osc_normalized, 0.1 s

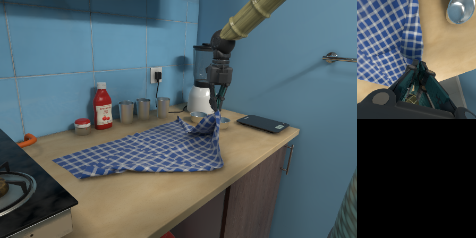R 680 -393 987, 1 0 -100, -64 -76 -1, 3. Camera 177 389 1233, 63 -71 -32, -74 -67 5

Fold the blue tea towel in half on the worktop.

[-0.084, -0.085, -0.034, 0.007, 0.012, -0.110, 0.92]
